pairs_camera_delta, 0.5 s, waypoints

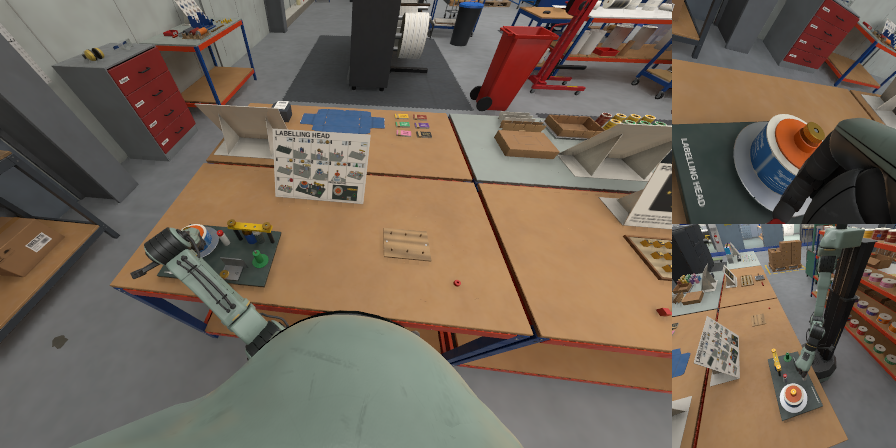R -472 119 761, 0 61 79, -53 -67 52, 7, tips 20 37 149, 21 74 150, 8 54 76, -14 52 67. Base. Head 7 52. Camera 769, 0 -62 -79

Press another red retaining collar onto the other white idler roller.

position x=+0 y=-6 z=-8 rotation rx=-0.1 ry=+0.1 rz=-0.1 grip=+7 thumb thumb_x=+0 thumb_y=-7 thumb_z=+0 index index_x=-1 index_y=+6 index_z=+0 middle middle_x=+0 middle_y=+0 middle_z=+1 ring ring_x=+0 ring_y=+0 ring_z=+1 | base forward=+0 left=+0 turn_left=+0.0
